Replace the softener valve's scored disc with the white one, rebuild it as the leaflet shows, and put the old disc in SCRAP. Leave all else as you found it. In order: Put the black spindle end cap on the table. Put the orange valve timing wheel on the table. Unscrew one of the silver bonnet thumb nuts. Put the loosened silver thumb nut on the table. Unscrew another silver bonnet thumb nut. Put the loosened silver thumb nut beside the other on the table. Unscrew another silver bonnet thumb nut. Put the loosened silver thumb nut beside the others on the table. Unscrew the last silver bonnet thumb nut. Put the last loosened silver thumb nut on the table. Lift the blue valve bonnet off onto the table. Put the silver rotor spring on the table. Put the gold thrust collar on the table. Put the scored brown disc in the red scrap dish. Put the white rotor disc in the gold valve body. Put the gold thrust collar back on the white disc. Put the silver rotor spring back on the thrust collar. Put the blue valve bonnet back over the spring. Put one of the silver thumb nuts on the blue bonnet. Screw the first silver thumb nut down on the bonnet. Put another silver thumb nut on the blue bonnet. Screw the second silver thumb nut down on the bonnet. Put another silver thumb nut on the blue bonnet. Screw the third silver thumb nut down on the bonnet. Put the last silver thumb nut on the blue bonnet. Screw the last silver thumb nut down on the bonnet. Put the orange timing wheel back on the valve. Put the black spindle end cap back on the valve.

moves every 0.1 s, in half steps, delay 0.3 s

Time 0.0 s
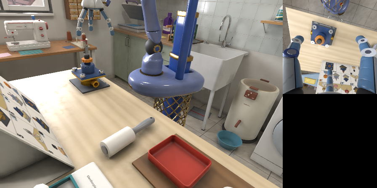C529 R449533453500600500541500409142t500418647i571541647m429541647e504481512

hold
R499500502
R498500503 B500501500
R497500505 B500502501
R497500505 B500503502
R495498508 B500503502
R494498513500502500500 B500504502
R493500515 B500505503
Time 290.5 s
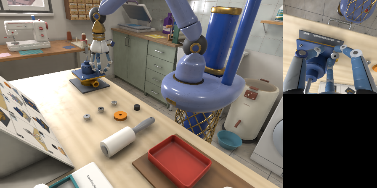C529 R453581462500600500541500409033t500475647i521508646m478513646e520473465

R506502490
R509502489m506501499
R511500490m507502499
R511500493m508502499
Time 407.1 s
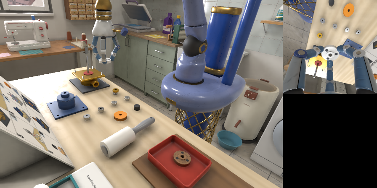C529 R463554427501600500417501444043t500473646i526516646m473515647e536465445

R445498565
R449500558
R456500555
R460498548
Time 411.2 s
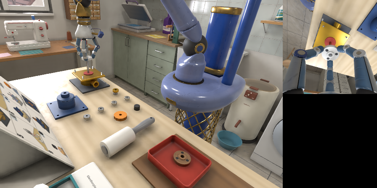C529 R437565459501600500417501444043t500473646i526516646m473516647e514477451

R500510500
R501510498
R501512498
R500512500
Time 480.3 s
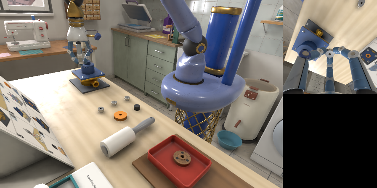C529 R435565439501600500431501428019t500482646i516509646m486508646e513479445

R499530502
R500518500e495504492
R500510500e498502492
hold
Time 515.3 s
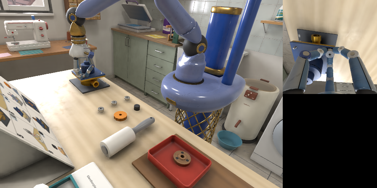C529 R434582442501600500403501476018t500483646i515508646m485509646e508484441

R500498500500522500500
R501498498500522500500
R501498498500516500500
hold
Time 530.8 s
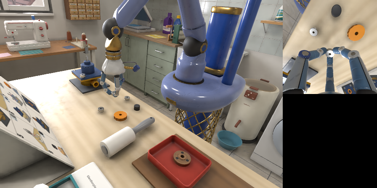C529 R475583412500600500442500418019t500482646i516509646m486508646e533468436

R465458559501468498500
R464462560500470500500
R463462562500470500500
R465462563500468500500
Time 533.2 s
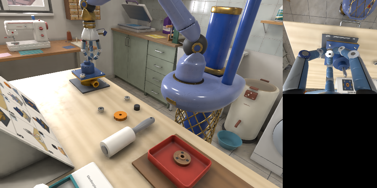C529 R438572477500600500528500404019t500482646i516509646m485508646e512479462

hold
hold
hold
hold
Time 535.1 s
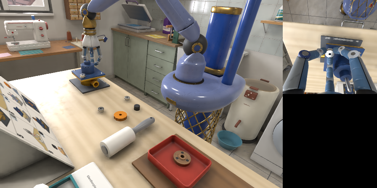C529 R438579477500600501528501404019t500482646i516508646m486508645e510481463

R500504500
hold
R502502501
R502502501
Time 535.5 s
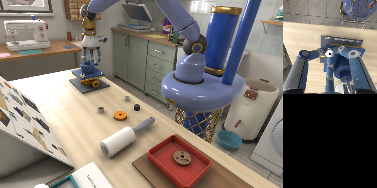C529 R438579477500600501528501404019t500482646i516508646m486508645e509481463

R500502500
R500502500
R500502500
R500502500
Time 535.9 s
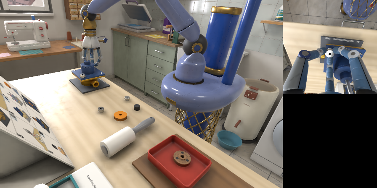C529 R438580477500600501528501404019t500482646i516508646m486508645e509481463

R500502500
R500502500
R500504500
R500498500
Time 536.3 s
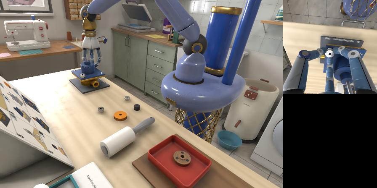C529 R438581477500600501528500404019t500482646i516508646m485508645e509481463

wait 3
Rt501511495m511493495
hold
R502498501499520502500
R502500501499562502500
R500500500500594500500
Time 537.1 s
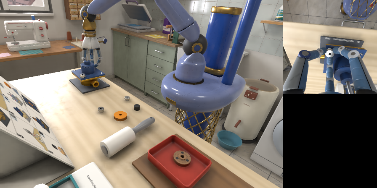C529 R438581477500600501528501404019t500482646i516508646m485508646e509481463

R500500500501606498500
R500500500500586500500
R500500500500544500500
hold
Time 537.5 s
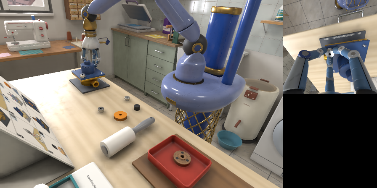C529 R438581477500600500478500402019t500482646i516508646m485508646e508481459

hold
R502500501500500500500
hold
hold
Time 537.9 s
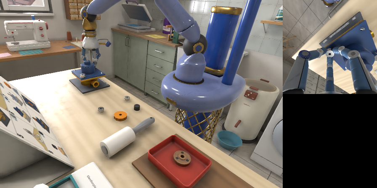C529 R437581477500600501451501413019t500482646i516508646m486508646e508482458

Rt501506497i492495496m506496497
Rt500501500i499499500m501500500
Rt500499500i501500500m499500500
Rt500498500i501500500m499500500
Rt500498500i502501500m498501500
Rt500497500
Rt500498500i502501500m498501500
hold
Rt500499500m497501500
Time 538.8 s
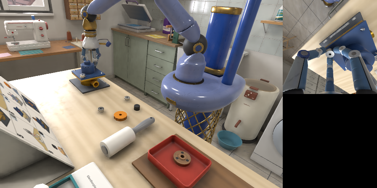C529 R438581477500600501451501413025t500479646i518510646m483510647e508482458

Ri501501500
R500500500500480500500t500499501i501501500m498501500
R500500500500436500500
R500498500500402500500t500499500i501501500
R500498500500388500500t500499500
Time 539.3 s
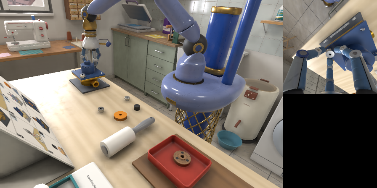C529 R438581477500600501456501410030t500477646i520511646m480511647e508482458

R500498500500408500500
R500500500500454500500
R500500500500488500500
hold
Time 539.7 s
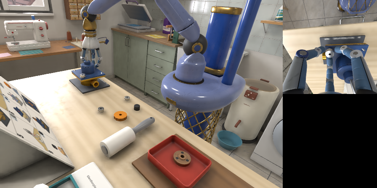C529 R438581477500600501526501403031t500476647i521512646m479512647e509481463

hold
Rt500505500i496498500m505498500
hold
Rt500505500i496498500m505497500
Rt500505500i496498500m505497500
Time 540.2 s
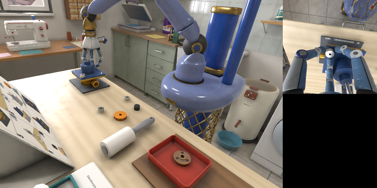C529 R438581477500600501531501405030t500477647i520512646m480511647e509481464

Rt500505500i496498500m501499500
Rt500502499i498499499m503498498
Rt500505497i493496496m509495495
Rt500507496i490494495m512493494
R500500500500520500500
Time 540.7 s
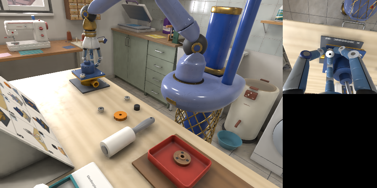C529 R438581477500600501531501405020t500482647i516509646m484509647e509481464

R500500500500564500500m510494495
R500500500500598500500i491496496
R500500500500610500500t500508496i489495494m511493494
R500500500500592500500t500509496i487495494m512492494
R500500500500548500500t500510495i486494493m513492493e497502482
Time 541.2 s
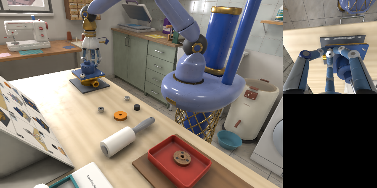C529 R438581477500600501490501400020t500483646i516509646m485509646e509481461

hold
Rt500507497i490496495m509494495
hold
hold
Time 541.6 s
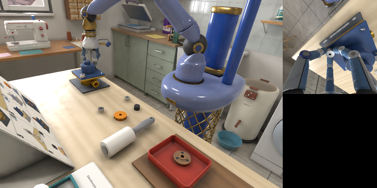C529 R438581477500600500450500413019t500483646i516509646m485509646e508482457

Rt500504499i494498498m505497498
Rt500501500i499500500m501500500
Rt500499500i501500500m499500500
Rt500499500i501501500m499501500
Rt500498499i502501499m498501499
Rt500498500i502501500m498501500
Rt500494500i505503500m495503500
Ri504503500m495503500
Ri503502500m496502500
Rt500498500
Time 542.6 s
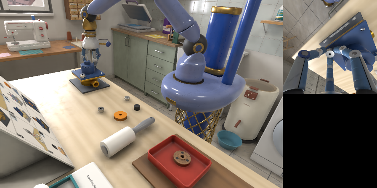C529 R438581477500600500451500413027t500479647i520511646m482511646e508482457

R500500500500480500500
R500500500500436500500
R500498500500422500500
R500498500500454500500
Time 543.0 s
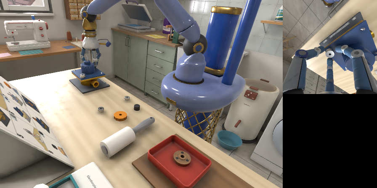C529 R438581477500600500456501410035t500474647i523512646m478513646e508482458

hold
hold
hold
R512500500
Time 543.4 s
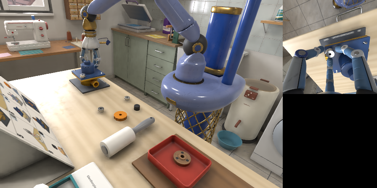C529 R438581477500600501490501400035t500474647i523512646m478513646e508481460

R522500499
R527498498
R524498499
R512500500
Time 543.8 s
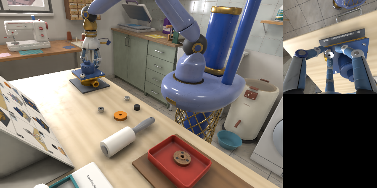C529 R440581477500600501490501401036t500474647i523512646m477513647e510480460

R500500504m507498499
R493502507m508496498
R494502510m508495498
R495500511500500500500m507494498
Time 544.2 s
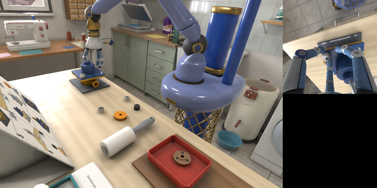C529 R442581477500600500490500401039t500474647i523512646m473516648e512479460

R496500514m506493498
R498500515m506492497
R499500516m506491497
R502500515m507490497
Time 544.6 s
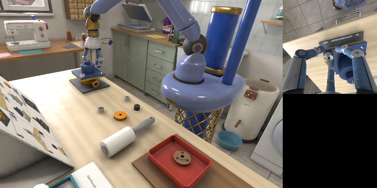C529 R441581478500600500490500400038t500474647i523512646m477519648e511480461

R504500517m508488496
R496500514m509487496
R485500509m510488495
R477500502m509493496
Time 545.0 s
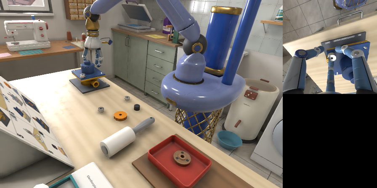C529 R440581480500600500490500400039t500474647i523512646m474517648e510480462

R477500499m500501500
R486500496m496506503
R495500492i498501500m494507503
R498500489
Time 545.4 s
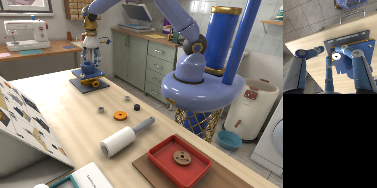C529 R436581482500600500490500401031t500474647i524512646m483506643e507483463

R496500488i496503500
R494500487i495503500
R491500487i494504500
R488500490
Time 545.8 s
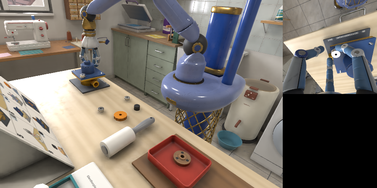C529 R436581480500600500490500400037t500474647i526510647m478512646e507483462

R486500491i492504499
R486500496i490502498
R488500497i490500497
R498500492i491497497
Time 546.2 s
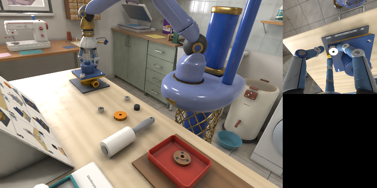C529 R434581478500600500490500400039t500474647i527515648m478513646e506484461

R510500485i494497498
R515498481
R513498482i504497501
R513500491i506498501
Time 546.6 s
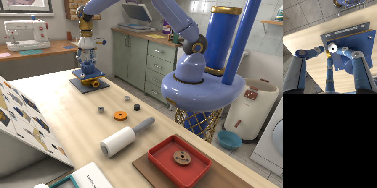C529 R434581476500600500490500401034t500474647i517516646m478513646e506484460

R511500498
R513500499t500503499
R513500499t500504499
R513502499
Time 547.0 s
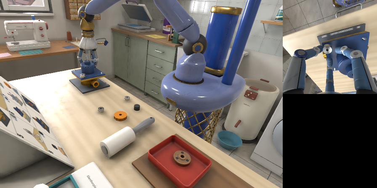C529 R436581474500600501490501401037t500471647i521513646m478513646e508482459

R512502496t500505498
R510500495t500506498
R511500493
R513500499t500506498
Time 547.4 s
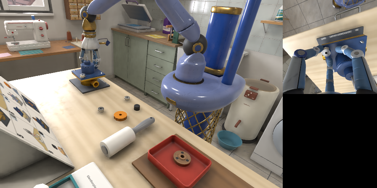C529 R439581474500600501490501401037t500471647i522513646m478513646e509481459

R515500510t500506498
R516500515t500506499
R515498517t500501500
R506498513t500497501
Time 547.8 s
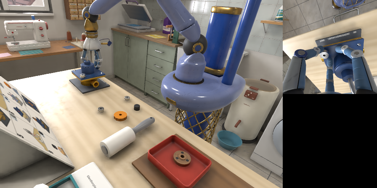C529 R441581474500600500490500401034t500476646i522513646m478513646e511479460

R496500510t500496501
R492500509m503495499
R492500509
R493500512m502493499
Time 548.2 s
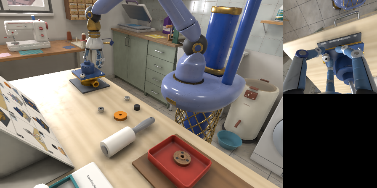C529 R442581476500600500490500400037t500475646i522513646m476518647e512479461

R493500515m503492499
R498500515m503491498
R500500514m504490498
R504500517m505489497
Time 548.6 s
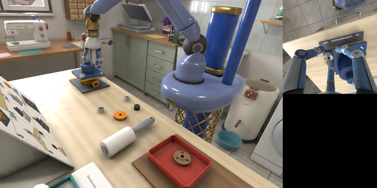C529 R441581478500600500490500400038t500474646i522513646m476518647e510480461

R504500517m506490497
R495500511m508492497
R483500504m508494497
R476500501m504501499
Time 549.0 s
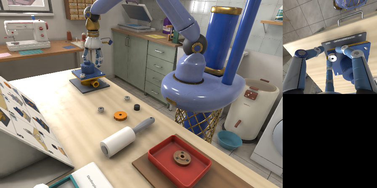C529 R441581481500600500490500401037t500474646i522513646m473510647e510480463

R476500501m499505501
R486500496m497507502
R495500490
R496500488
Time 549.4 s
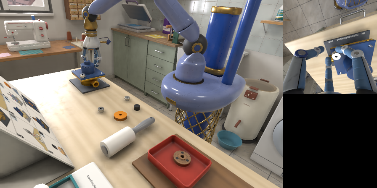C529 R436581482500600500490500401033t500474646i524513647m481508645e507483463

R496500488i495502499
R494500487
R491500487
R489500491i493503499
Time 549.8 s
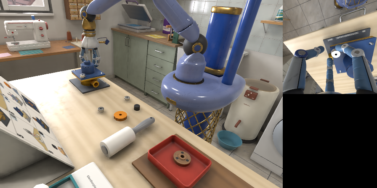C529 R436581480500600500490500400037t500474646i527511647m478513646e507483462

R488500493i491503499
R487500494i490503499
R485500498i489501498
Ri490498498
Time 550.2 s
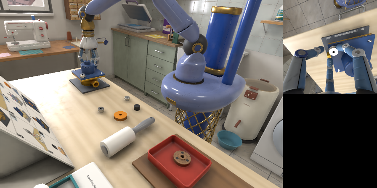C529 R434581478500600500490500400039t500474646i527514647m478513646e506484462

Ri491496497
hold
hold
R507498493
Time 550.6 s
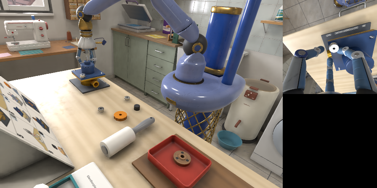C529 R433581477500600500490500401035t500474646i518518646m478513646e505485461

R512498484i498495499
R515500481i500495499
R512500481i505497501
R511500490i506499501
R511500498
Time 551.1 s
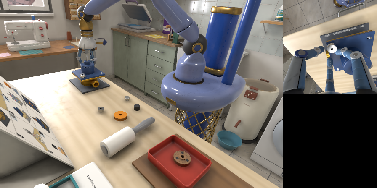C529 R434581475500600500490500401032t500474646i516514645m478513646e507483460

R513500499i503501501
R513500499t500504499
R511500498
R512500496t500505499
